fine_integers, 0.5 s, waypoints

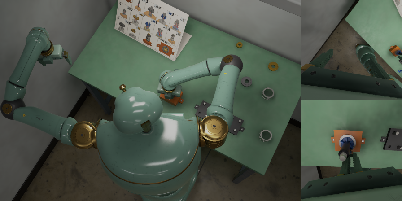R 327 -75 950, 0 0 -100, -25 -97 0, 10. L 394 420 1250, 0 0 -100, 0 -100 0, 110. Base. Camera -265 -117 2548, 34 8 -94, 0 -100 -9
32695,-7515,95015,31161,-3878,-15,1021,39448,41966,125021,31415,13,-10,11000,0,0,0

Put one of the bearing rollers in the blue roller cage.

34155,-7559,94450,31183,-3881,26,0,39435,41928,125034,31412,14,-3,11000,8,12,7
